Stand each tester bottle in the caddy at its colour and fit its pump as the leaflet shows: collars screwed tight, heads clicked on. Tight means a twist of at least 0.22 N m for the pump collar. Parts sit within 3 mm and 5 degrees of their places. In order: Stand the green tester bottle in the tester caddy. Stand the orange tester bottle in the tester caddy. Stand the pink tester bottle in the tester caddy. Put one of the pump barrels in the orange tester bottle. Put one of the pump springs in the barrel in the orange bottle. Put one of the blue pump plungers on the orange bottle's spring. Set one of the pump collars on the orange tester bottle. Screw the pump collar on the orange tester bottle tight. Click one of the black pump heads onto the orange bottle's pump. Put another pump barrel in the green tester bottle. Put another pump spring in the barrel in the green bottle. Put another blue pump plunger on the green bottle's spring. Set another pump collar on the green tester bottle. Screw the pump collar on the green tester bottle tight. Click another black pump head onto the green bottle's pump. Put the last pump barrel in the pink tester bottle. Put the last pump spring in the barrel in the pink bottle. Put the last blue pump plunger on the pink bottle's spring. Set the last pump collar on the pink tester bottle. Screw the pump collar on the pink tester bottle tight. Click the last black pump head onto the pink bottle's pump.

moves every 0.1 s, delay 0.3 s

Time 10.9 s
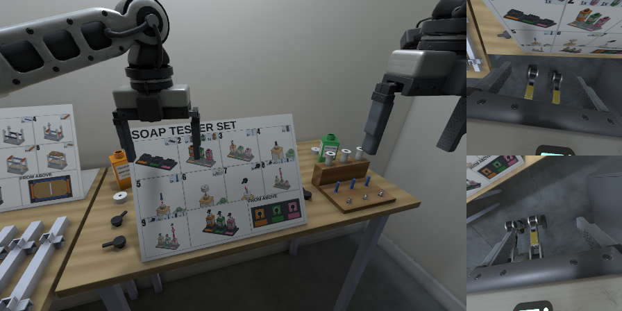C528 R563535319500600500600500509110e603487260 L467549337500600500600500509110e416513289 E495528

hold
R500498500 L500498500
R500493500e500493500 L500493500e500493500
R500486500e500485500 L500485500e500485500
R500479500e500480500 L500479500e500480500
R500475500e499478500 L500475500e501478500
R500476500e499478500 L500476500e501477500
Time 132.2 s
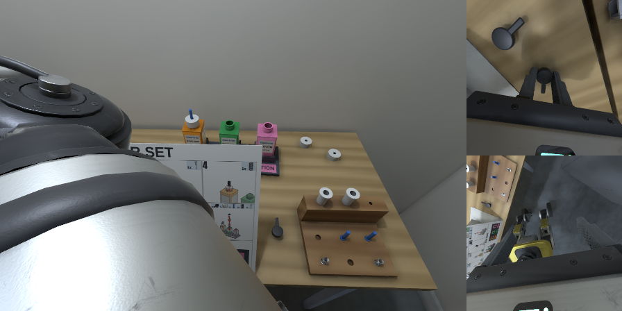C548 R572535234500600500562500422110e603501172 L389630316500600500430500571026e397507291 E552549

L528486543500535500500
L531485539500535500500
L535482534500535500500
L537479529500535500500
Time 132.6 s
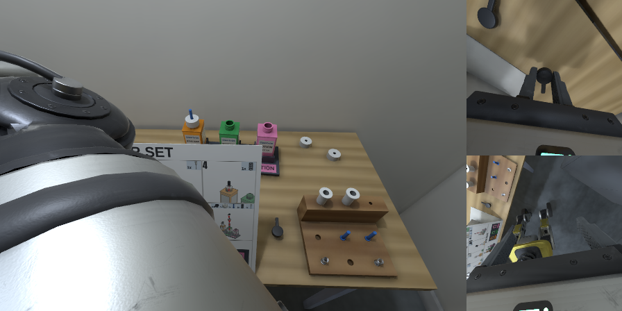C548 R572535234500600500562500422110e603501172 L398619331500600499469501595026e400502296 E552549

L538478526500535500500e503500507
L540477524500536499500
L541475523500535499500
L542475520500535500500
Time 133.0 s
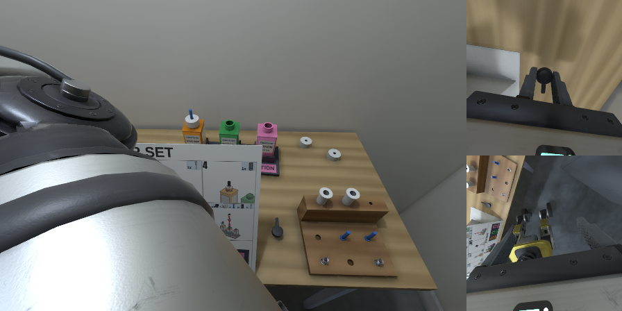C548 R572535234500600500562500422110e603501172 L411612344500600499516501599026e402501300 E552549

L542475518500535500500
L543475517500535499500
L543475517500535499500e504512517
L543475518500535500500e505516520
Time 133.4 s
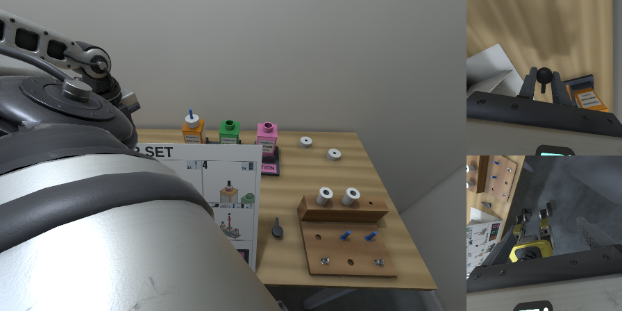C548 R572535234500600500562500422110e603500172 L432600355499600499570501571026e404502306 E552549

L542475519500535500500
L541479518500534500500
L539483516500531499500
L533490513500525499500
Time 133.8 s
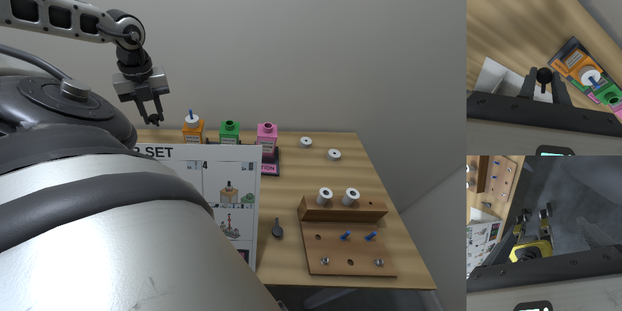C548 R572535234500600500562500422110e603501172 L451588363499600500597501524026e407508315 E552549

L525497511500519500500
L514505506500510500500
L505510502500503500500
L500507500
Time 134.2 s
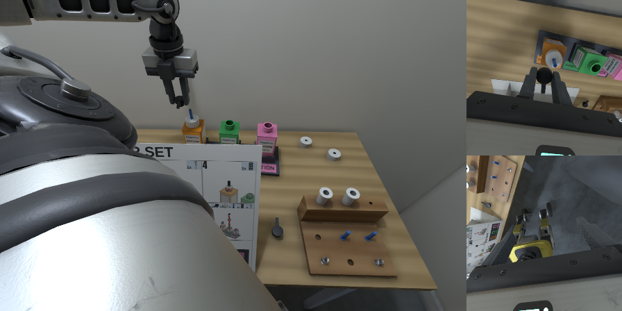C548 R572535234500600500562500422110e603500172 L465582369500600500599500484026e411514323 E552549

hold
hold
hold
L500501500
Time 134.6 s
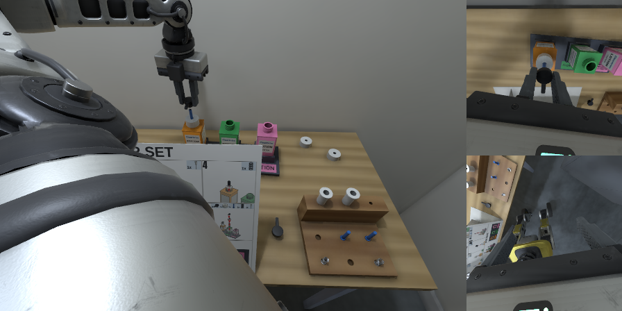C548 R572535234500600500562500422110e603500172 L469585371500600499597500475026e414517326 E552549

L500502499501501500500
L500503499
L500504499500501500500
L501504499
L501503499
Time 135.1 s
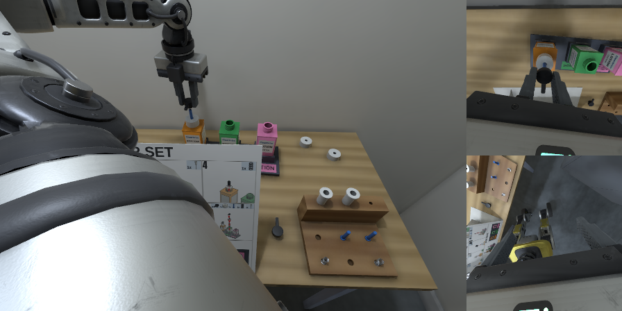C548 R572535234500600500562500422110e603500172 L469585371500600500597500474026e414517326 E552549

L500503499
L500503500
L500503500
L500504500
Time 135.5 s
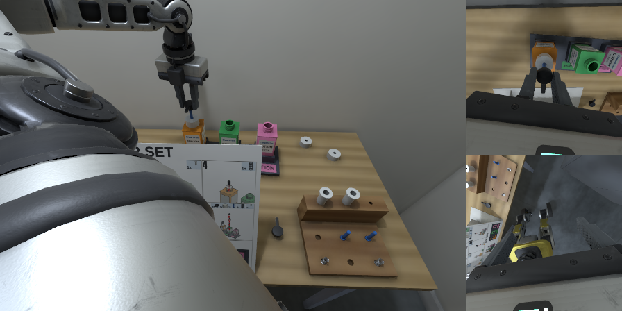C548 R572535234500600500562500422110e603500172 L469587370500600500597500474026e414517326 E552549

L500505499
L499505499
L499507499
L499508499
